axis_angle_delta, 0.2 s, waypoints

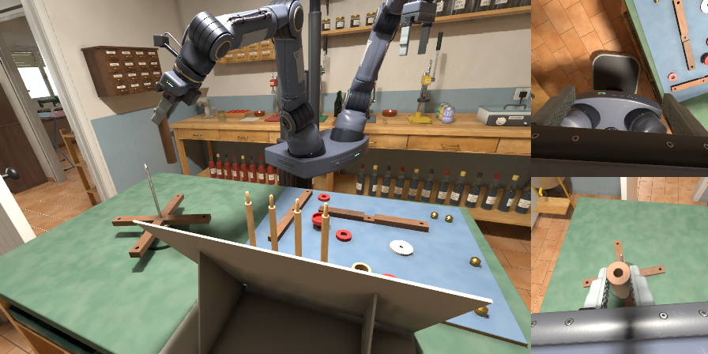R 124 -721 363, -52 -48 -71, -68 73 0, 25. L 378 -8 469, 0 0 -100, 0 -100 0, 110. Base. Camera 766 -880 459, -74 53 -42, 61 79 -7

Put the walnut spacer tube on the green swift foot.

right position: -3.4 -3.3 1.1; rotation: -0.05 0.15 -0.99 2.1; gripper: 0.1
left position: 0.0 0.0 0.0
base: 0.0 0.0 0.0
